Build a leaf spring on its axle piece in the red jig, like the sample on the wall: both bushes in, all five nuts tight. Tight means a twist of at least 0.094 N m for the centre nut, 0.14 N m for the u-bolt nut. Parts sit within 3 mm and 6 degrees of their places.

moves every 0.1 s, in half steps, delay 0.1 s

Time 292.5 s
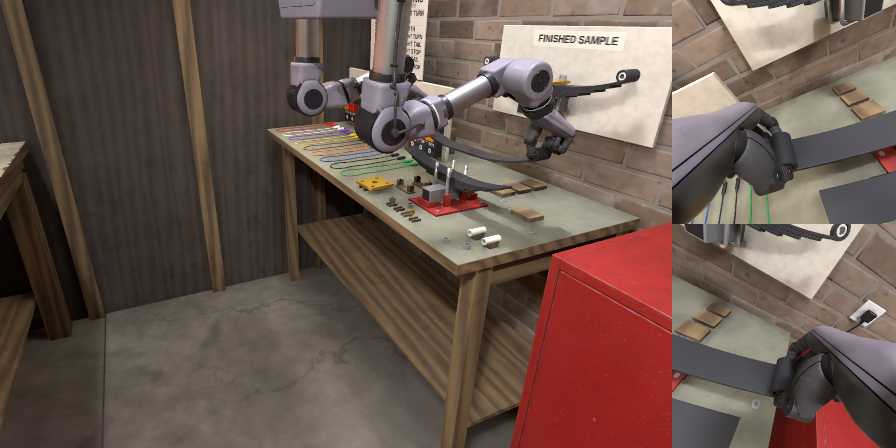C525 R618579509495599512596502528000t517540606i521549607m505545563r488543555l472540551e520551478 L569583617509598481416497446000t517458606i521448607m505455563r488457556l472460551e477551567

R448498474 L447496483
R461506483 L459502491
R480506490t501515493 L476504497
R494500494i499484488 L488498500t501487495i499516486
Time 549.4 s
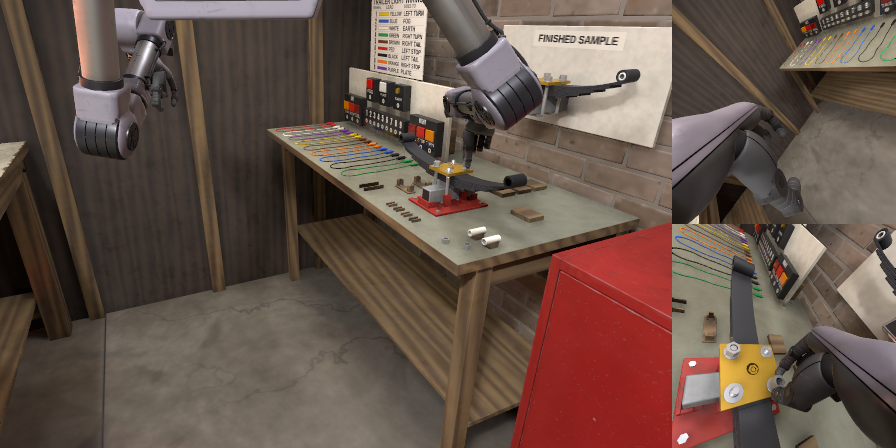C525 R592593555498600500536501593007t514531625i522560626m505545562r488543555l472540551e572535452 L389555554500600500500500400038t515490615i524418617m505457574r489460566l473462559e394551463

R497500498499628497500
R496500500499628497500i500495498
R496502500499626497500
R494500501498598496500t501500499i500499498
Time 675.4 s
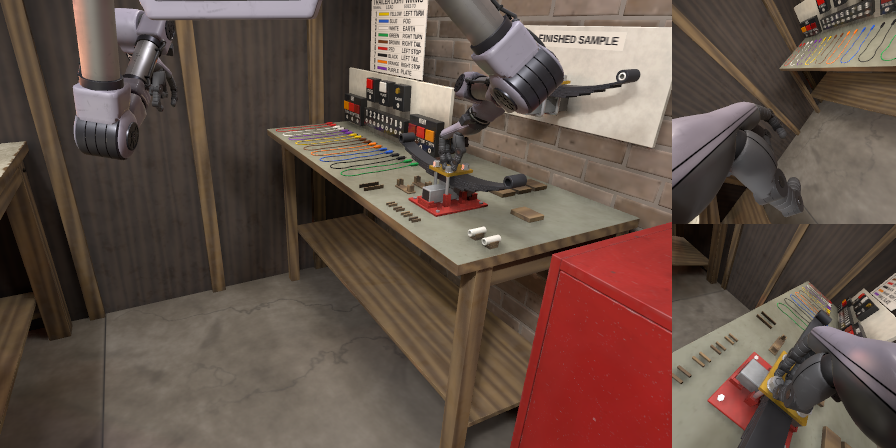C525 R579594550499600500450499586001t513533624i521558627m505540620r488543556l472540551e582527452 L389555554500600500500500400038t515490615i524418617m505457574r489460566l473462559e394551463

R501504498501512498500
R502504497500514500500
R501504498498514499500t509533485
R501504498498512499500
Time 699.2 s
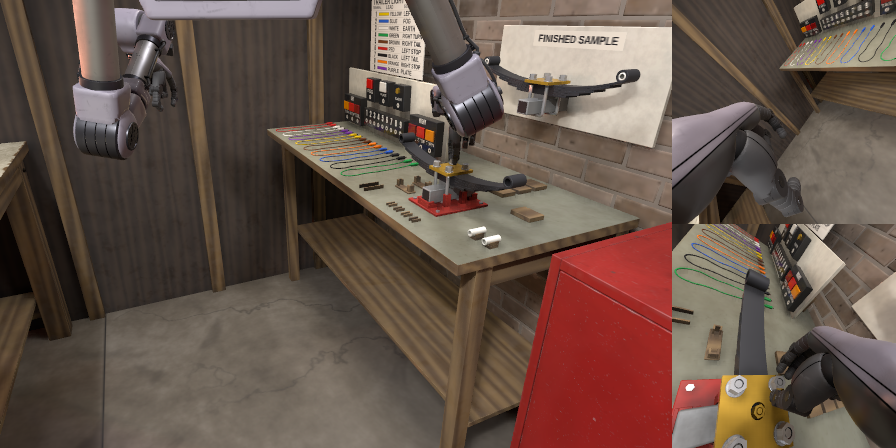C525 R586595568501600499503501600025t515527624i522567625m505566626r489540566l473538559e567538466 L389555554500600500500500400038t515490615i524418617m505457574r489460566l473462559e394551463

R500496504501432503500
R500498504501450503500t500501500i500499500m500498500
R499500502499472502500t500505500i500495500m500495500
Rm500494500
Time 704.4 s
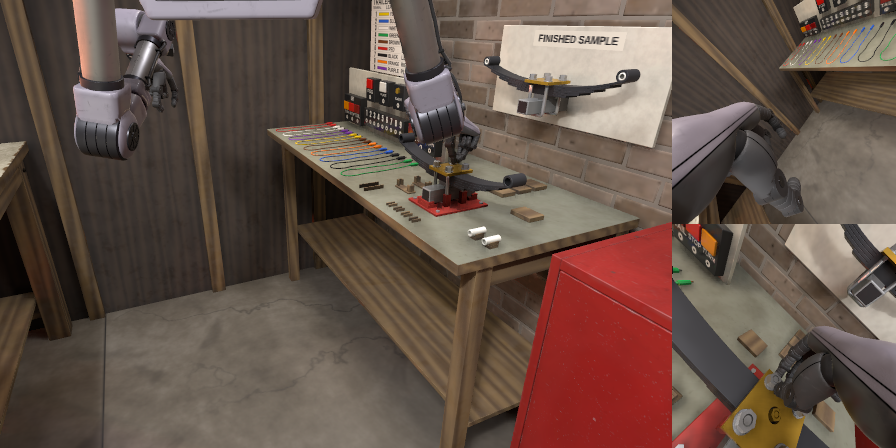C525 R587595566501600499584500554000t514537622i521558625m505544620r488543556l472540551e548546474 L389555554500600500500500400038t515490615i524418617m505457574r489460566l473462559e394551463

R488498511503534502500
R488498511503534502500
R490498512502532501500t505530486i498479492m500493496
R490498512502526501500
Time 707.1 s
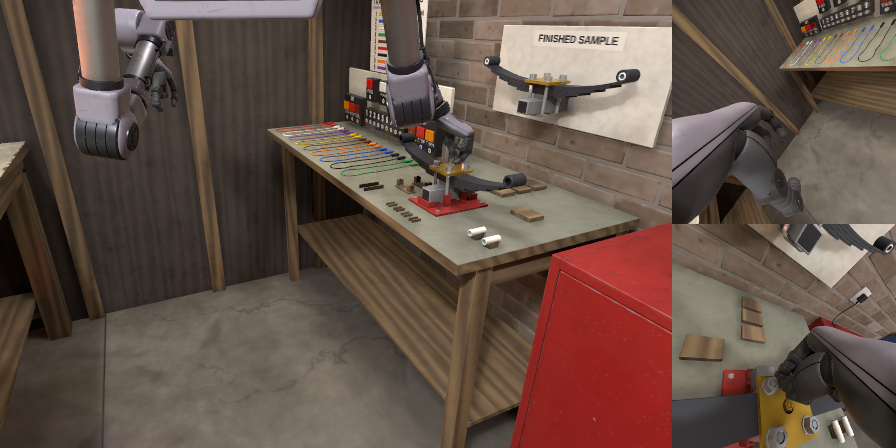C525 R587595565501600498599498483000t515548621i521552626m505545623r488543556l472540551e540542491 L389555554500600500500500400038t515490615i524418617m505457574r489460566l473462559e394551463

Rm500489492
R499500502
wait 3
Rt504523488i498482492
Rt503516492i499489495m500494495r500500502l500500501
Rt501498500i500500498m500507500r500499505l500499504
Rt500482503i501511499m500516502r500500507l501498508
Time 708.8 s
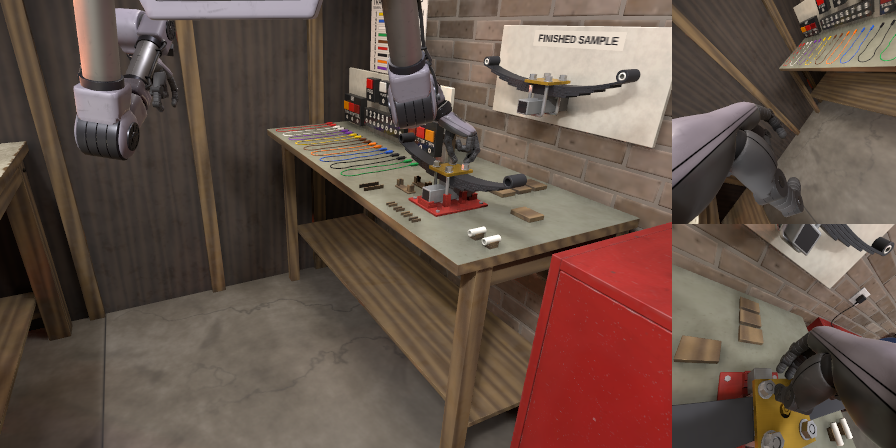C525 R589594564502600497599498483017t514535622i522567625m505567625r489540566l473538559e540542490 L389555554500600500500500400038t515490615i524418617m505457574r489460566l473462559e394551463

Rt504477503
Rt504476503
Rt505475503
Rt505474503
R479506515506480506500t505473503
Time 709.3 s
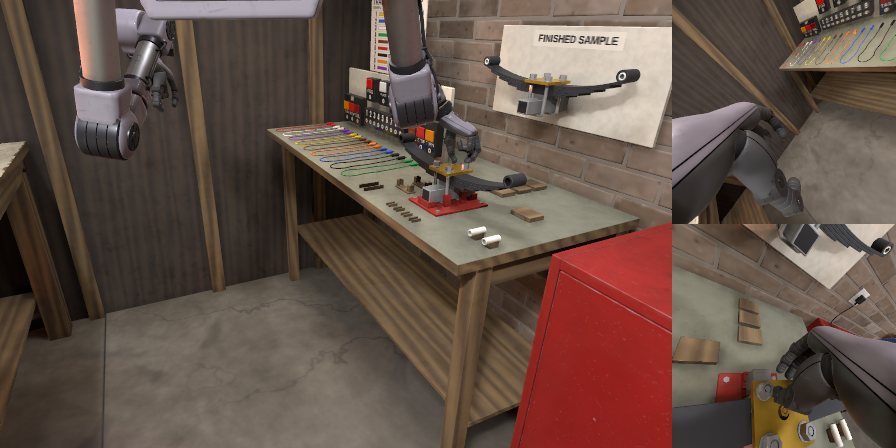C525 R589594564502600497599497483019t514533623i522567625m505567625r489540566l473538559e540542490 L390555554500600500500500400038t515490615i524418617m505457574r489460566l473462559e394551463

R469506527506456506500t505473502
R467506529503436507500t505471502
R472504525502426504500t507475501
R498502506500422500500t498509500
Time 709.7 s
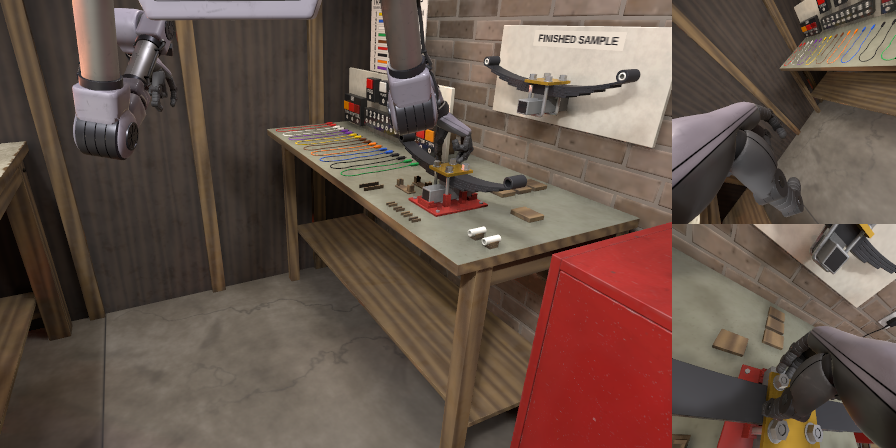C525 R584595569499600499599502517044t519508626i522567625m505567625r489540566l473538559e540545486 L388555555500600500500500400038t515490615i524418617m505457574r489460566l473462559e394551463

R499502502501420503500t496519499m500499500
R495502504501420503500t497520499
R496500502501420503500t498512498
R497500505501420503500t499505499
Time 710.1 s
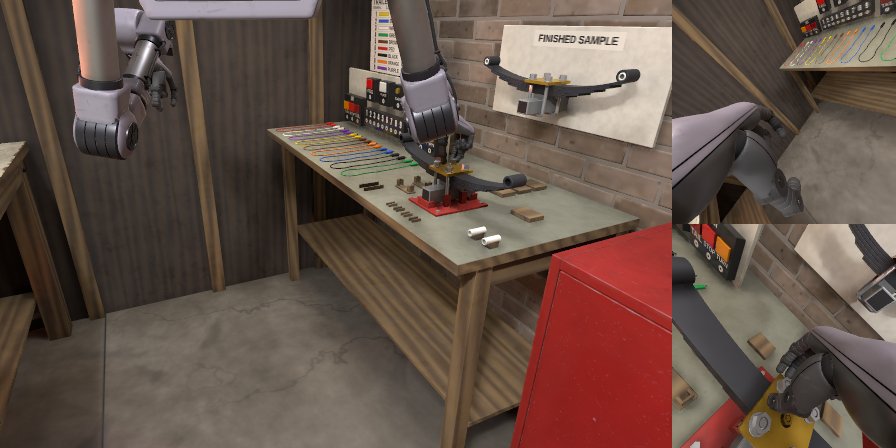C525 R583595569498600498569503572027t516525625i522567625m505567625r489540566l473538559e550546472 L389555554500600500500500400038t515490615i524418617m505457574r489460566l473462559e394551463

R497500505501420503500
R497502505502420501500
R497500505501420503500
R497500505501420503500
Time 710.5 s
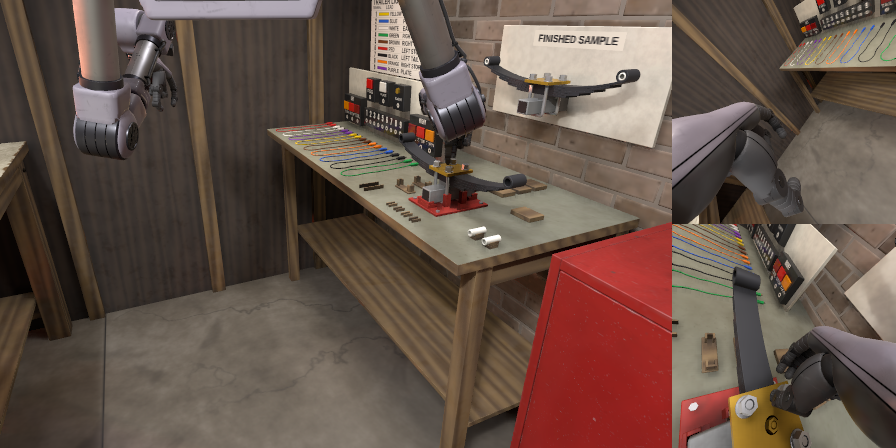C525 R582595571499600497520503598025t515527624i522567625m505567625r489540566l473538559e560541469 L389555554500600500500500400038t515490615i524418617m505457574r489460566l473462559e394551463

R498498506501420503500
R500500504501428503500
R500500504501442503500t499499500i500499500m500499500
R501500503501466503500i500495500m500495500
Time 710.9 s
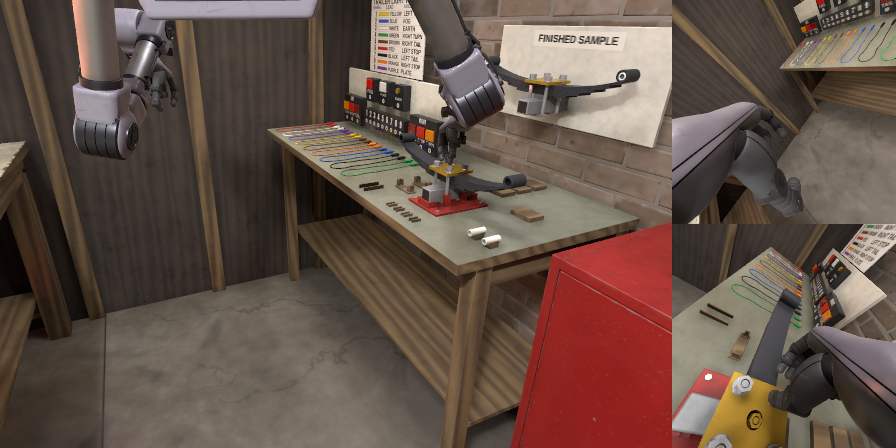C525 R582595572499600497471503596027t518525624i522567625m505566625r489540566l473538559e568536474 L389555554500600500500500400038t515490615i524418617m505457574r489460566l473462559e394551463

R502500501500484500500
Ri499495500m500495500
Ri499494500m500495500
Rm500495500
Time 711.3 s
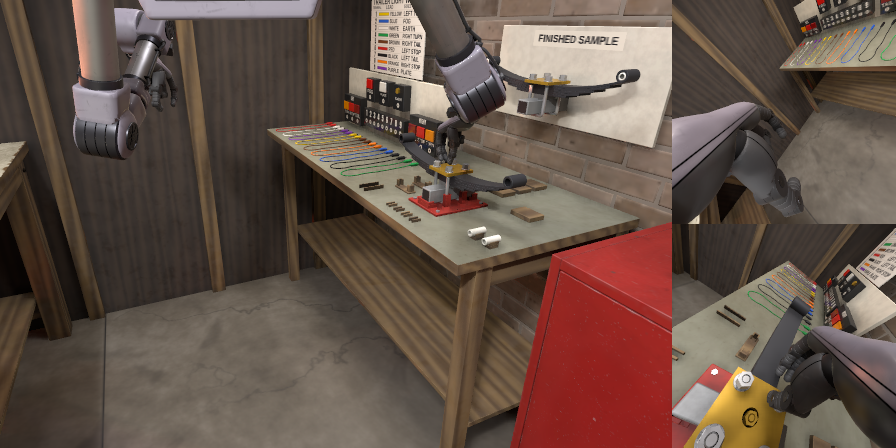C525 R581595572499600497465503593021t518525624i522561626m505560625r489540566l473538559e568535475 L389555554500600500500500400038t515490615i524418617m505457574r489460566l473462559e394551463

Ri499494500m500495500
Ri499494500m500494500
Ri499494500m500494500
Rt497501500m500497500
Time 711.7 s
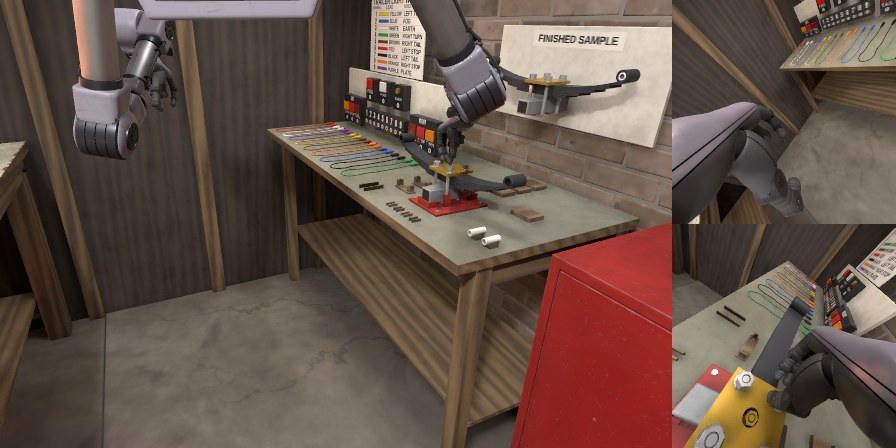C525 R581595572499600497465503594014t518525624i521554626m505554626r489540566l473538559e568535475 L389555554500600500500500400038t515490615i524418617m505457574r489460566l473462559e394551463

Rt498510498i500495498m500497498r500500499l500500499
Rt499522494i499490495m500492495r500500497l500500498
Rt500534488i499485493m500486492l500500497
R504498505t500535485i499486493m500487492r500500497
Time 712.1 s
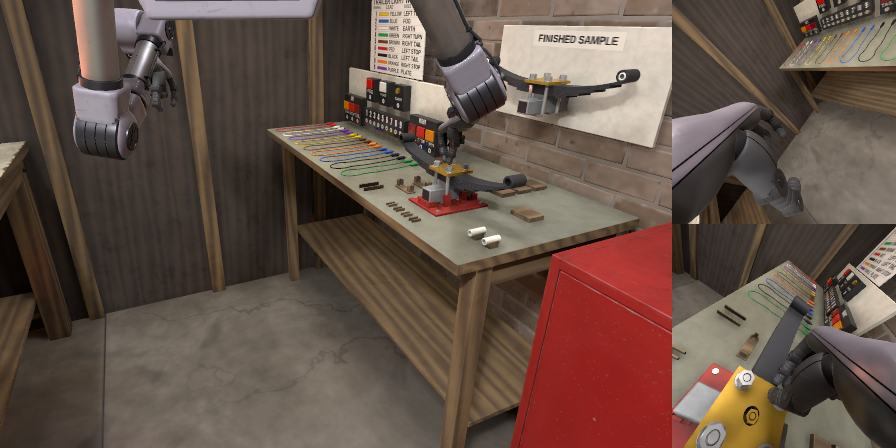C525 R581596571499600496465503594000t519533623i520546623m505548622r489540564l473538558e568535475 L389555554500600500500500400038t515490615i524418617m505457574r489460566l473462559e394551463

Rt500526488m500491495r500500497l500500498
Rt501519492i499487494m500497499l500500498
Rt498494503i500502501m500510507r500500504l500500503
Rt499497504
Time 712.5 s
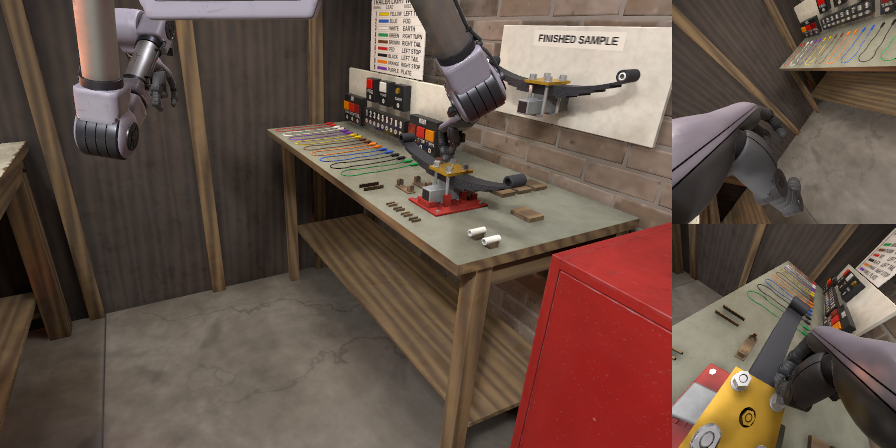C525 R582595572499600497464503593000t516541621i521550625m505541620r489540562l473538556e568535476 L389555555500600500500500400038t515490615i524418617m505457574r489460566l473462559e394551463

Rt499499503
Rt499501502
Rt499503500i500497499m500500499
Rt501514494i499490496m500493496r500500498l500500499
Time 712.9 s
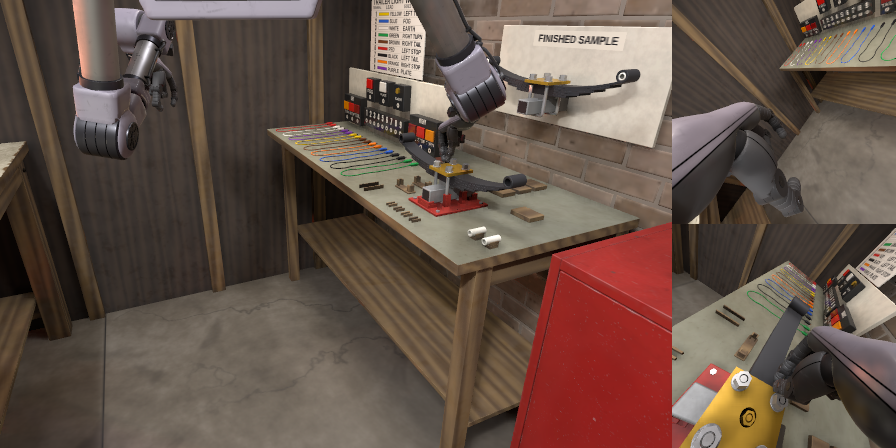C525 R582595572499600497464503593000t516541625i521552626m505550625r489540566l473538559e568535476 L389555555500600500500500400038t515490615i524418617m505457574r489460566l473462559e394551463

Rt503527487i499484493m500487493r500500497l500500497
Rt504531482i498481491m500485491
R500500500t504530483r500500497
Rr500500497l500500498
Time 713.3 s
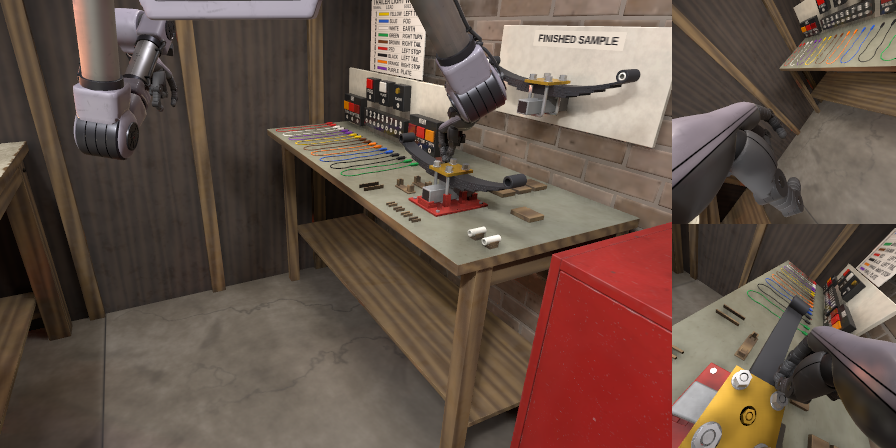C525 R582595572499600497464503593000t515546622i521552626m505545623r489540563l473538556e568535475 L389555554500600500500500400038t515490615i524418617m505457574r489460566l473462559e394551463

Rm500489493l500500498
Rr500500497l500500498
Rl500501498
Rr500501497l500501498
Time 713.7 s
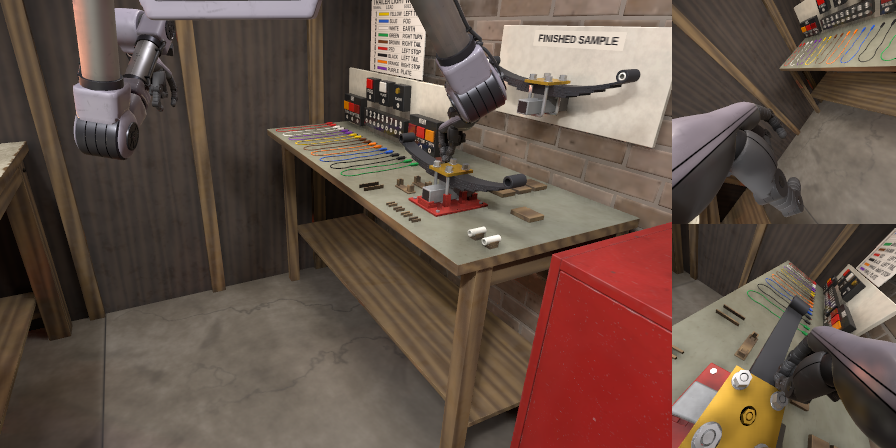C525 R582595572499600497464503593000t515546622i521552626m505545623r489540560l473538554e568535475 L389555554500600500500500400038t515490615i524418617m505457574r489460566l473462559e394551463

R500500500500506500500l500501498
R502500501500518500500r500501498l500501498
R504500500500528500500r500501499
R506500502500530500500r500501499l500501499
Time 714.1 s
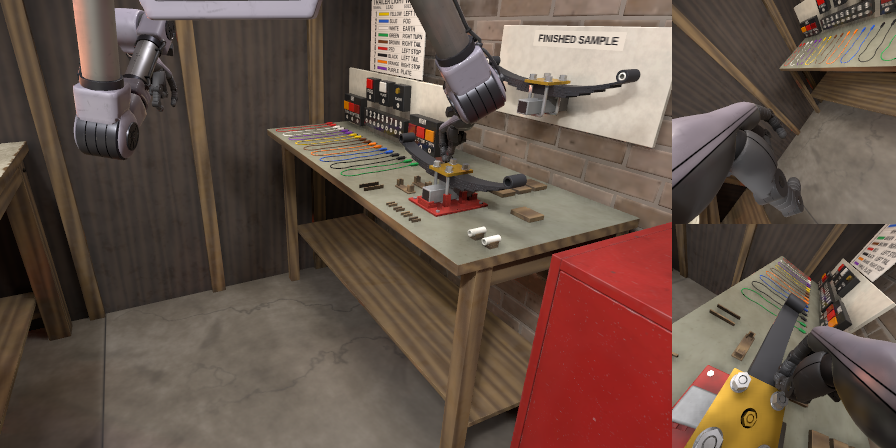C525 R582595572499600497475503597000t515546622i521552626m505545623r488541557l472540552e568536474 L389555554500600500500500400038t515490615i524418617m505457574r489460566l473462559e394551463

R507498504500532500500r500501499l500501499
R505498503500534500500r500501499
R503500502500532500500
R504502500500532500500r500501500
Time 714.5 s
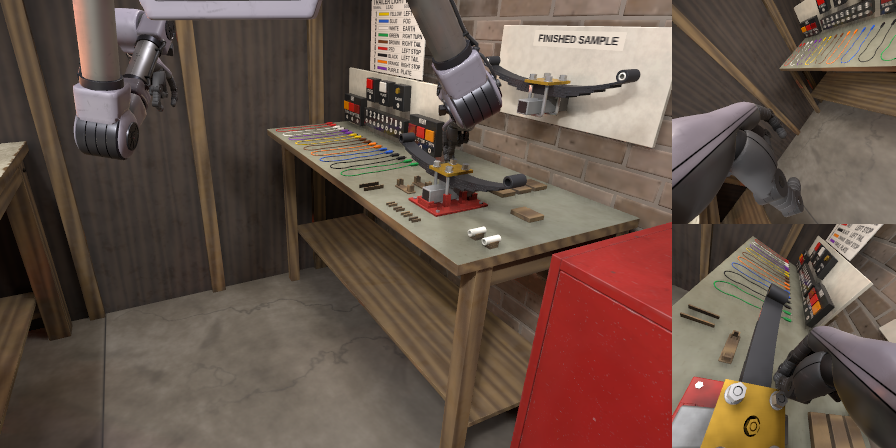C525 R583595573498600497495503600000t515546622i521552626m505545623r488542556l472540551e566538472 L389555555500600500500500400038t515490615i524418617m505457574r489460566l473462559e394551463

R506500502501532498500
R506500502501532498500
R506500502500532500500
R509500501500532500500
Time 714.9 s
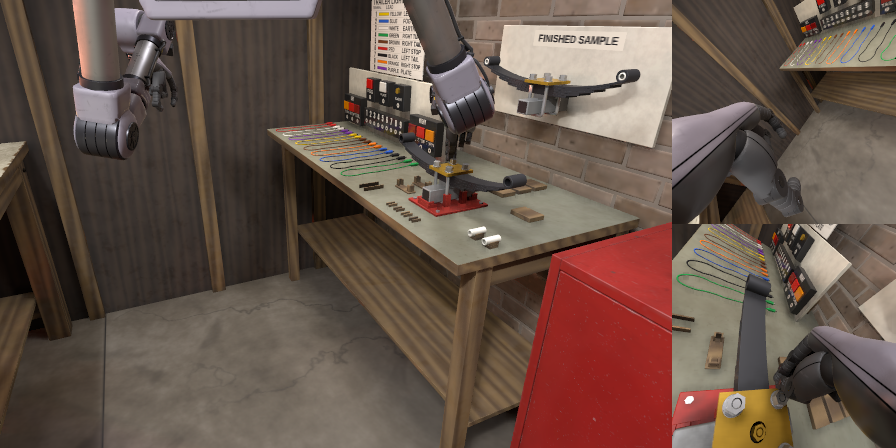C525 R585595573497600498521503598000t515546622i521552626m505545623r488543556l472540551e561540471 L389555554500600500500500400038t515490615i524418617m505457574r489460566l473462559e394551463

R507500500498532499500
R507500500498532499500
R506500502500532500500
R507500500501532498500
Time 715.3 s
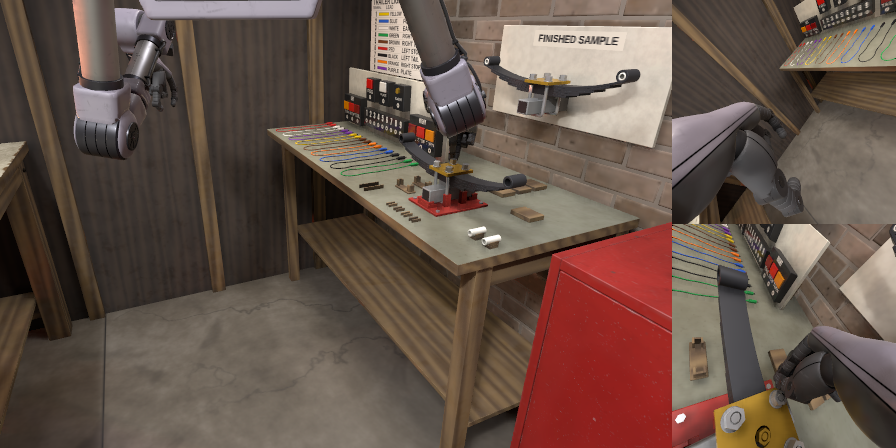C525 R586595573496600498543503590000t515546622i521552626m505545623r488543556l472540551e558542472 L389555554500600500500500400038t515490615i524418617m505457574r489460566l473462559e394551463

R507500497501532498500
R504502498500532500500
R506502499500532500500
R506500499498532499500t504528485
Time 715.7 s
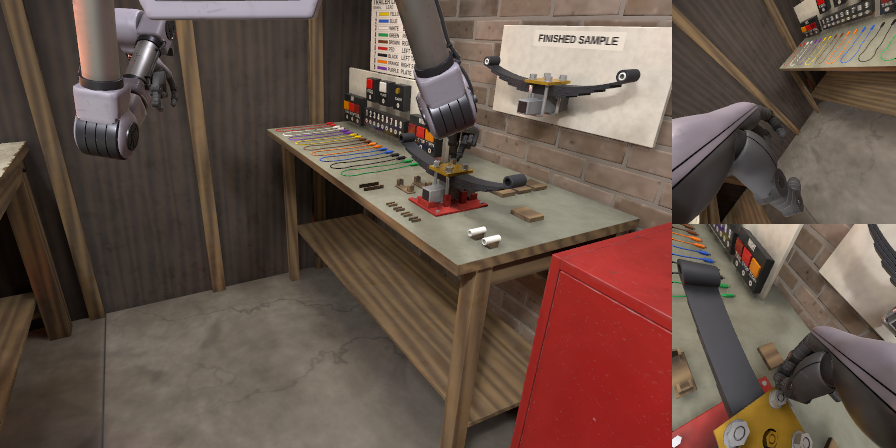C525 R588595573496600500563503578000t515546622i521552626m505545623r488543556l472540551e554543474 L389555554500600500500500400038t515490615i524418617m505457574r489460566l473462559e394551463

R504500498498532499500
R504500498500532500500
R507502497500532500500
R505502496500532500500
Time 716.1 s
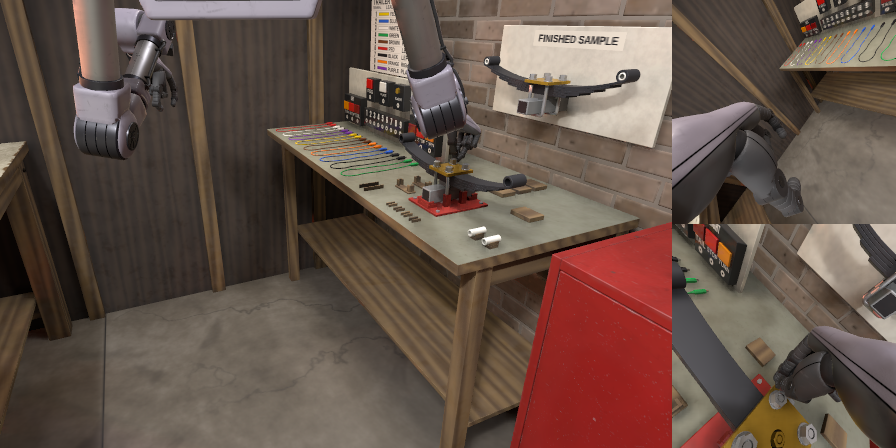C525 R589595572496600500579503561000t515546623i521552626m505545623r488543556l472540551e551544477 L389555554500600500500500400038t515490615i524418617m505457574r489460566l473462559e394551463

R504500498498532499500t503521489i499484493m500493495
R504500498498532499500l500500501
R503502495500532500500t504528484i498480490m500489493r500499501
R503502495500532500500
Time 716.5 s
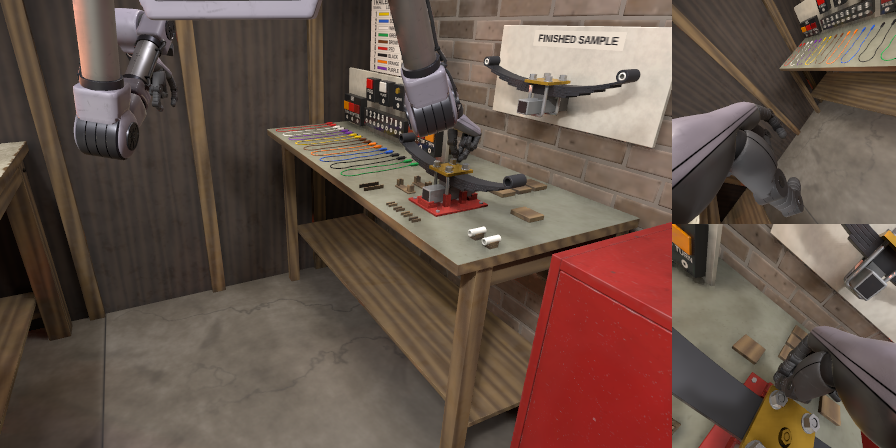C525 R589595571496600501591503541000t515546623i521552626m505546623r488543556l472540551e548544481 L389555555500600500500500400038t515490615i524418617m505457574r489460566l473462559e394551463

R503502495498532499500m500489493r500499500
R504500498498532499500r500501499l500500499
R505500496500532500500r500501499
R504500493500532500500
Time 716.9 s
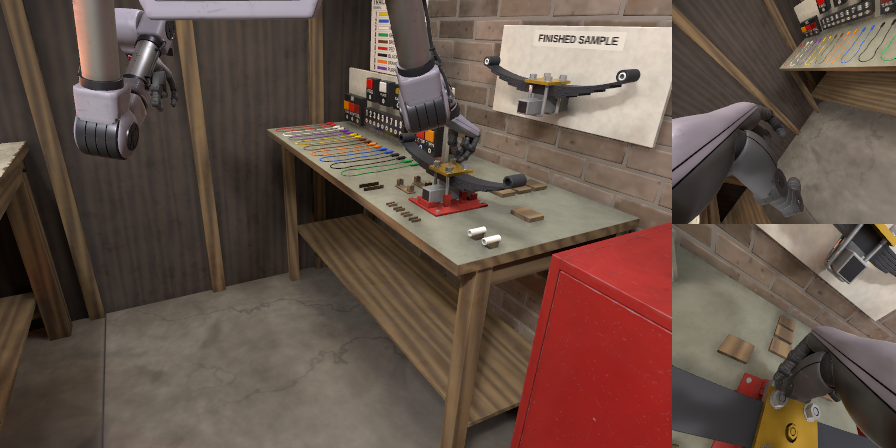C525 R590596570497600502598503519000t515546623i521552626m505545623r488543556l472540551e545543485 L389555555500600500500500400038t515490615i524418617m505457574r489460566l473462559e394551463

R502498494500532500500
R500500496498532499500
R500500496500532500500
R502500494500532500500
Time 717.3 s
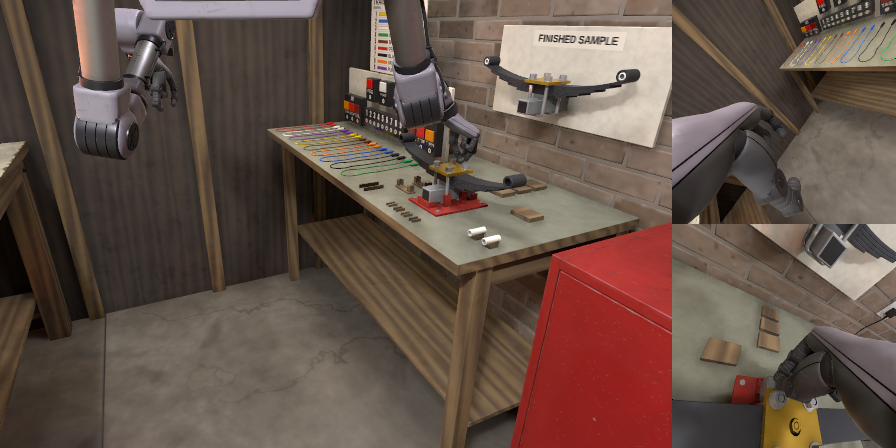C525 R591596569497600502600503496000t515546622i521552626m505545623r488543556l472540551e543542490 L389555555500600500500500400038t515490615i524418617m505457574r489460566l473462559e394551463

R503500495500526500500
R501500498498516499500
hold
hold
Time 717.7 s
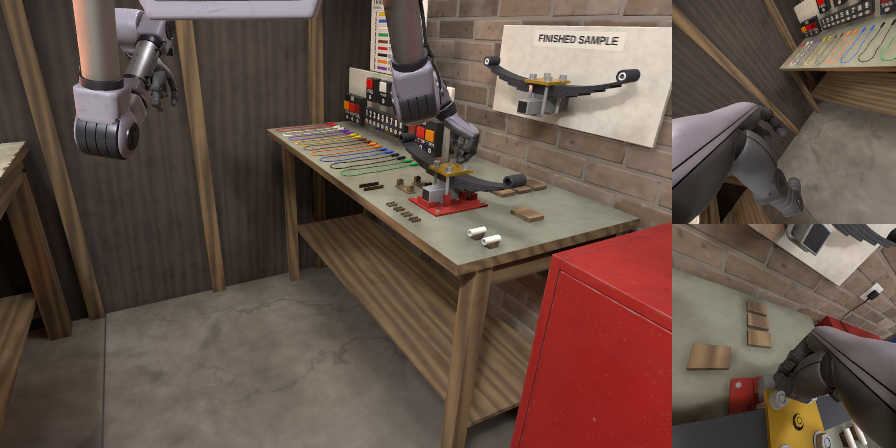C525 R591596569498600503599503483000t515546622i521552626m505545623r488543556l472540551e543541493 L389555554500600500500500400038t515490615i524418617m505457574r489460566l473462559e394551463

R501500498
Rt504526486i499482492m500491494
Rt502512494i500494497m500501498r500498503l500499503
Rt500491500i501508500m500512501r500499506l500499505
Rt500481502i501512500m500517502r500498508l501498507
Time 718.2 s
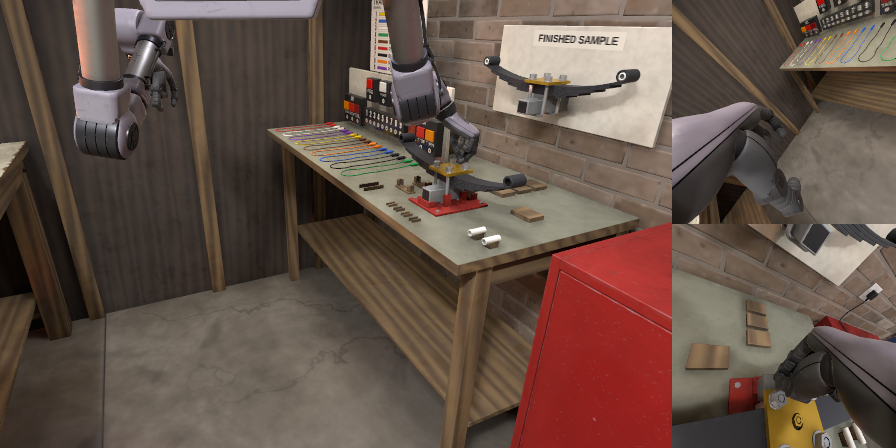C525 R591596568498600502599503483000t515546622i521554626m505548623r488542557l472540552e543541493 L389555554500600500500500400038t515490615i524418617m505457574r489460566l473462559e394551463

Ri501511500l500499505
Rt499482503i501508500m500511502r500499505l500499504
R494504498t497485502r500499503l500499502
Rt496484503
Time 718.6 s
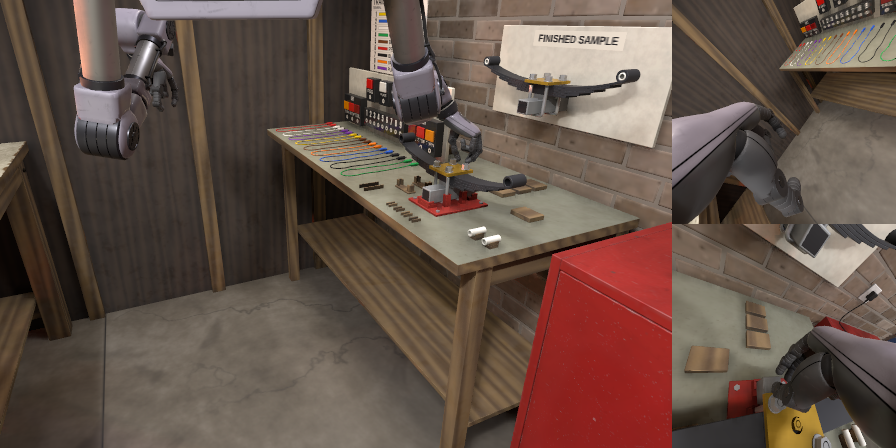C525 R592595569498600503599502483014t518536623i522565626m505564625r489541565l473538559e543540493 L389555555500600500500500400038t515490615i524418617m505457574r489460566l473462559e394551463

Rt496483502
Rt495482503
Rt495481502
Rt494480502
Rt493479502
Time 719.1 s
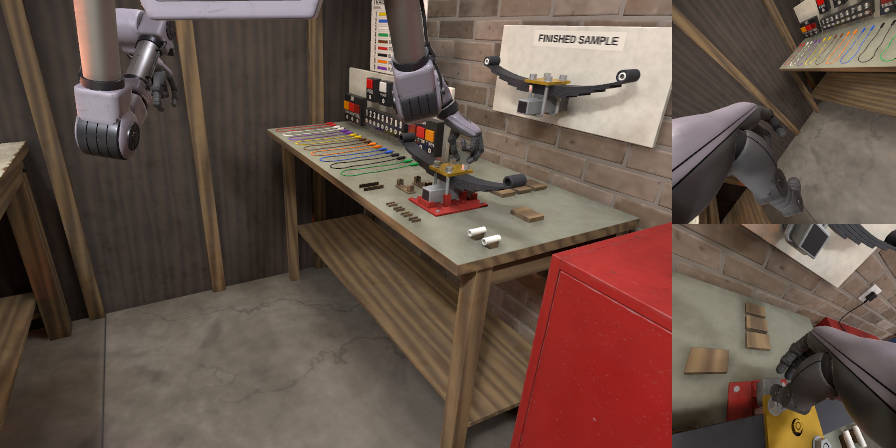C525 R593595569499600503599502483019t518532623i522566626m505566625r489540566l473537559e543540493 L389555555500600500500500400038t515490615i524418617m505457574r489460566l473462559e394551463

Rt493479502
Rt492478502
R488506497499490502500t492477502
R486506496499468502500t491476502
R483508494499446502500t491476502
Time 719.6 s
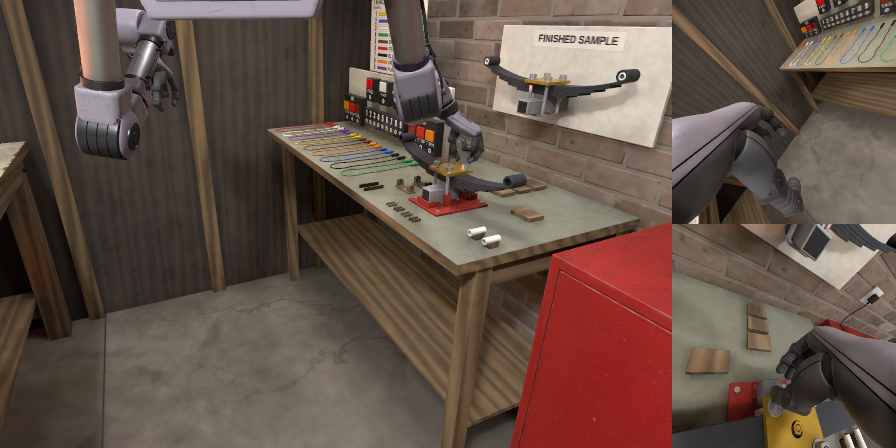C525 R593595569499600503599502488020t517532623i522566626m505566625r489540566l473537559e543541493 L389555555500600500500500400038t515490615i524418617m505457574r489460566l473462559e394551463

R481508493499428502500t490475502
R480508490499422502500
R482508484498420499500t487473502
R483510482498418499500t486471502
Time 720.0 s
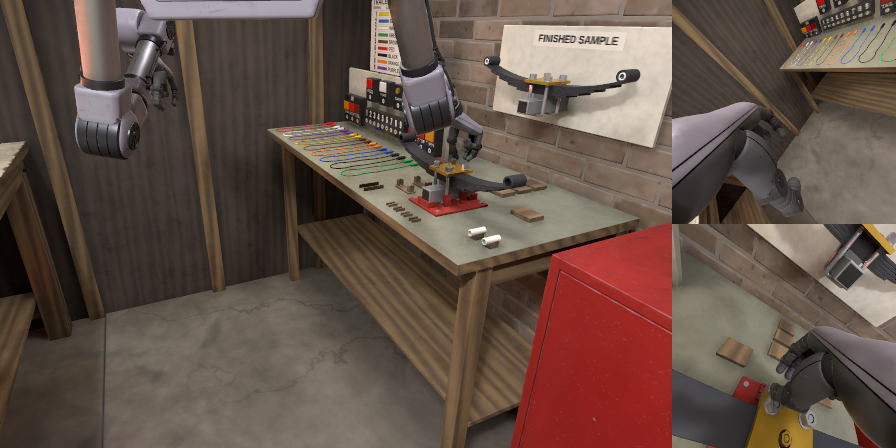C525 R591594571499600502591500542016t519536623i522566626m505566625r489540566l473537559e549544478 L389555555500600500500500400038t515490615i524418617m505457574r489460566l473462559e394551463

R483512482497418501500t486469502
R483514482497416501500t487465502
R481514481497418501500t489462502
R481512481497420501500t492461501
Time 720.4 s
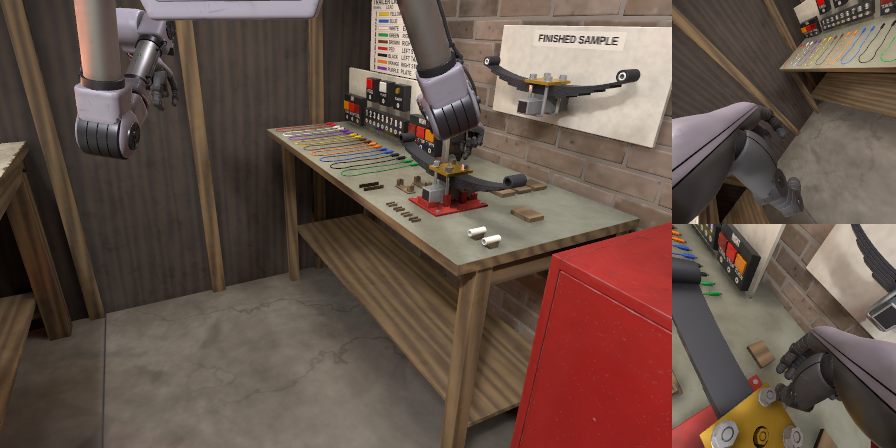C525 R590595569499600500559500581028t508523625i522566626m505566625r489540566l473537559e556544471 L389555555500600500500500400038t515490615i524418617m505457574r489460566l473462559e394551463

R490500496502418501500t504500500
R494496501502418501500t509518500
R495498497500420500500t509523500
R494498498500424500500t507518499
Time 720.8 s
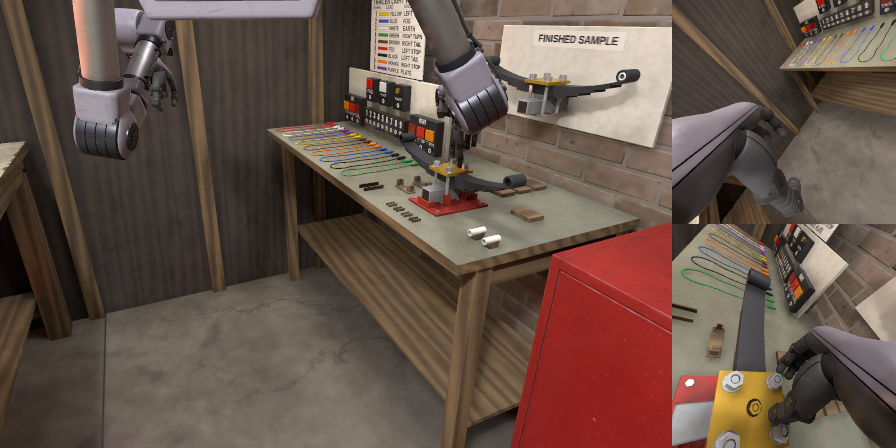C525 R587595568500600499499501600033t512518625i522566626m505566625r489540566l473537559e568537466 L389555554500600500500500400038t515490615i524418617m505457574r489460566l473462559e394551463

R496498500502436501500t503511499
R496496502502454501500t501503500i500496500m500498500
R497498501502476501500t500502500i499494500m500495500
Rt500504500
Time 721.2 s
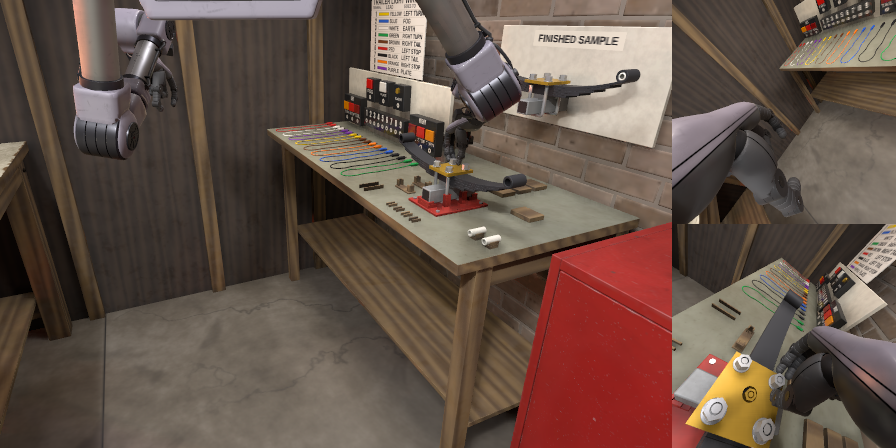C525 R586595568500600500467500594023t515528624i522564626m505565625r489540566l473537559e572534469 L389555554500600500500500400038t515490615i524418617m505457574r489460566l473462559e394551463

Ri499494500m500495500
R500500500t500504500i500499499m500495500
Rt500504500m500495500
Rt500499500m500495500
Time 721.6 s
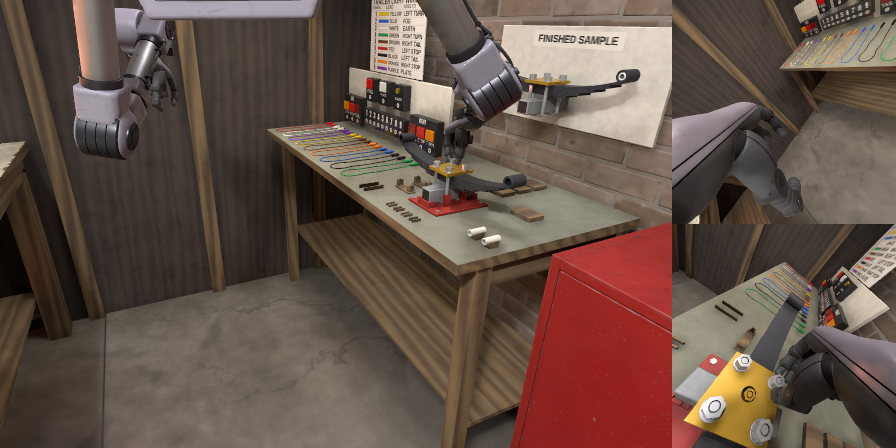C525 R586595568500600500465500594014t515531625i522562626m505558625r489540566l473537559e573533470 L389555555500600500500500400038t515490615i524418617m505457574r489460566l473462559e394551463

Rm500495500
Ri500499500m500495500
Rt500504499m500499499
Rt501515496i499494498m500495497r500500498l500500499
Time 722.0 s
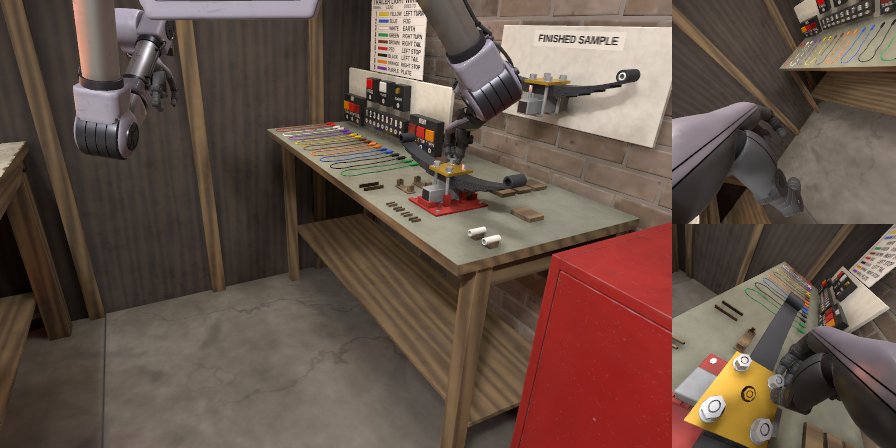C525 R586595568500600500465500594014t515530624i522563625m505554626r489540566l473537559e573533470 L389555555500600500500500400038t515490615i524418617m505457574r489460566l473462559e394551463

Rt502524492i499489496m500491494r500500497l500500497
Ri499488496
R497500501m500495497r500500497
Rt505522491i499485495r500500497l500500498
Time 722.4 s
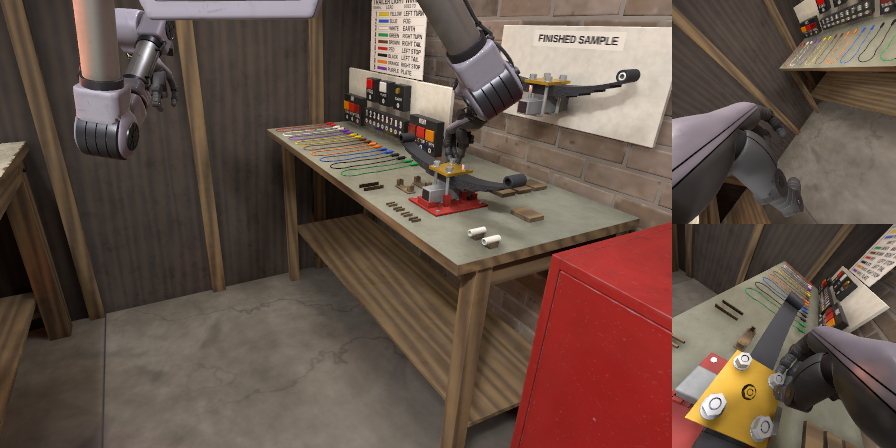C525 R587595568500600500465500594003t513537623i522562625m505547621r489540563l473537557e573533470 L389555554500600500500500400038t515490615i524418617m505457574r489460566l473462559e394551463

Rt507522490i499484494m500495497l500500498
Rt507525488i499482493m500493496r500500497l500500498
Rt507526488i498481493l500501498
Rt508528487i498479492m500492496r500501497l500501498
R493500500499510502500m500492496l500501498
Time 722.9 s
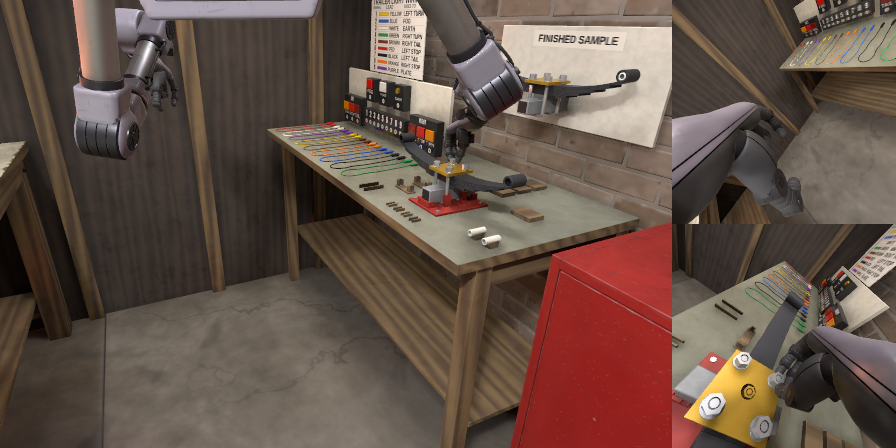C525 R587595568500600500465500594001t512538622i522562625m505546621r489540559l473538554e573533470 L389555555500600500500500400038t515490615i524418617m505457574r489460566l473462559e394551463

R494500498499522502500i498479492m500491496r500501498l500501498
R494500498500530500500t508529486r500501498
R494500498500534500500t509529486i498479491m500491495l500501499
R494500498500534500500
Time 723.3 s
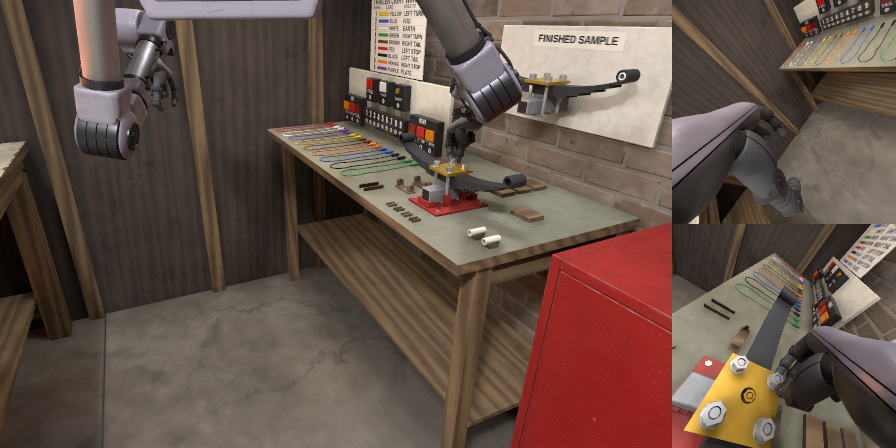C525 R587595568500600500477500597000t512538623i522560625m505545622r488541557l472539552e572534468 L389555555500600500500500400038t515490615i524418617m505457574r489460566l473462559e394551463

R495500497500534500500t510530486i498479491m500491494r500501499l500501499
R494500498500532500500t507531485i498481492
R492500497499532502500
R492500497499534502500
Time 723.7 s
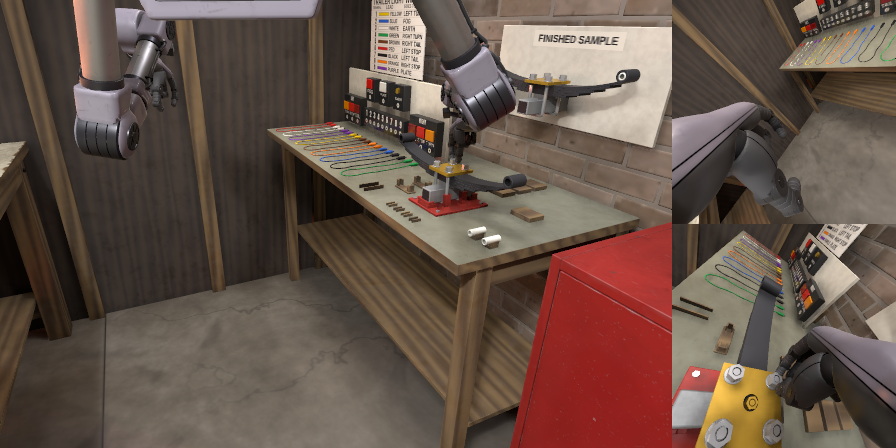C525 R587595568500600500503500600000t511539623i522560625m505546622r488543555l472540551e568538465 L389555555500600500500500400038t515490615i524418617m505457574r489460566l473462559e394551463

R492500497500534500500m500489494
R492502497500534500500
R492500497500534500500
R492500497500526500500
